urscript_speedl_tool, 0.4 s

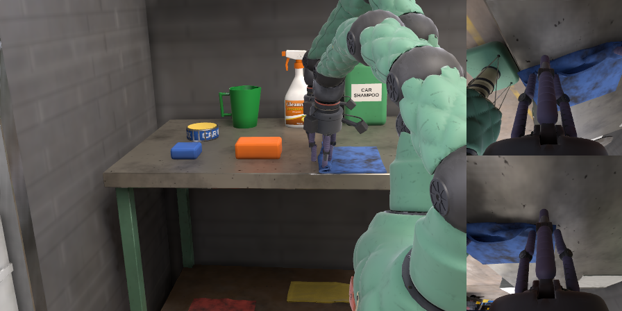R 238 417 1514, 4 100 -1, -37 2 93, 41. L 217 414 1344, -4 97 23, -7 -23 97, 35. Camera 1322, -1 28 96, 100 5 0

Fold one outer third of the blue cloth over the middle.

speedl(in_tool([-0.042, -0.009, -0.014, 0.20, -0.36, 0.00]), a=5) # right
rq_move(154) # right
speedl(in_tool([-0.036, -0.015, -0.027, 0.19, -0.48, -0.10]), a=5) # left
rq_move(155) # left
